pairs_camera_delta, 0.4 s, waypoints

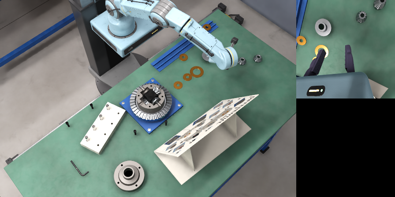R 370 -178 1606, 23 -5 97, 96 18 -22, 54. Base. Camera 1453, -4 -49 -87

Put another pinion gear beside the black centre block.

position x=+82 y=-24 z=+39 rotation rx=+14.1 ry=+14.4 rz=+19.4 grip=-1
